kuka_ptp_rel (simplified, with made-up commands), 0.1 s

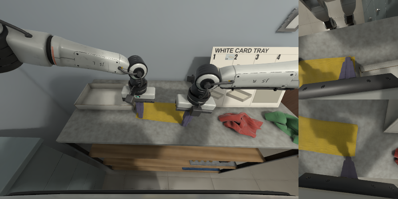R joints 101 43 -111 117 -87 75 78, 386 -168 915, -3 0 -100, -11 -99 1, 0. L joints 105 15 -116 94 -73 69 -112, 431 42 916, -5 0 -100, 7 100 0, 0. Torso joints 387. Base. Head 0 49. Camera 148 0 1354, 66 0 -75, 0 -100 0

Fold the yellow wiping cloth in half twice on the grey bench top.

R: PTP_REL {A1 -0.16, A2 -0.09, A3 -0.07, A4 -0.06, A5 -0.16, A6 -0.11, A7 0.06}
R: GRIP(0.3)
L: PTP_REL {A1 -0.14, A2 -0.13, A3 -0.02, A4 -0.07, A5 -0.09, A6 -0.09, A7 0.08}
L: GRIP(0.4)
